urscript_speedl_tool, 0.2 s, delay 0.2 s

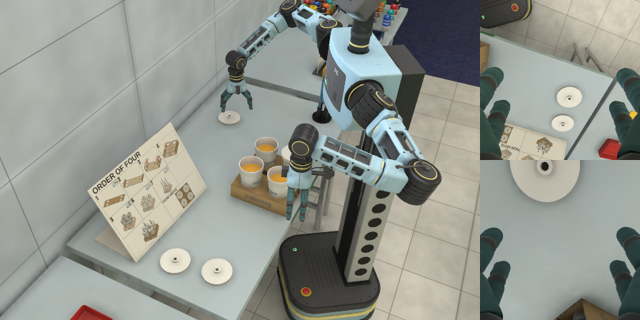R -10 1198 1720, 1 100 -1, 99 0 17, 105, tips 19 -61 131, 19 60 131, -19 60 131, -19 -61 131. L 165 989 952, 0 100 0, -13 0 -99, 104, tips 19 60 131, 19 -60 131, -19 -60 131, -19 60 131. Base. Camera 1325, 0 66 75, 100 0 0

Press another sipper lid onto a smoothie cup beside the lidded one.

speedl(in_tool([0.068, -0.013, 0.093, 0.00, 0.00, 0.04]), a=5) # right
rq_move(16) # right
set_thumb([0.000, 0.000, 0.000]) # right
set_index([0.000, 0.000, 0.000]) # right
set_middle([0.000, 0.000, 0.000]) # right
set_ring([0.000, 0.000, 0.000]) # right
speedl(in_tool([0.000, 0.000, 0.000, 0.00, 0.00, 0.00]), a=5) # left
rq_move(19) # left
set_thumb([0.000, 0.000, 0.000]) # left
set_index([0.000, 0.000, 0.000]) # left
set_middle([0.000, 0.000, 0.000]) # left
set_ring([0.000, 0.000, 0.000]) # left
set_base([0.000, 0.000, 0.00])
